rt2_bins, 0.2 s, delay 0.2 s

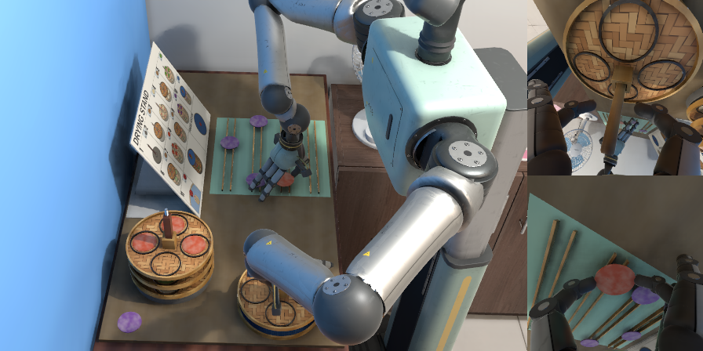R 263 -268 34, 6 -8 -100, 90 44 1, 50, tips 0 -35 132, 23 90 139, 0 33 133, -23 90 139. L 337 102 111, -28 -44 -85, 94 -28 -17, 50, tips 0 35 130, 23 -98 133, 0 -33 132, -23 -103 129. Camera 559 983 1332, -13 -69 -71, -99 16 2

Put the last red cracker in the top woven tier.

0 148 160 148 130 130 134 183 128 128 128 128 127 129 128 128 128 128 128 128 128 128 128 128 128 128 153 128 128 128 128 128 128 128 128 128 128 128 128
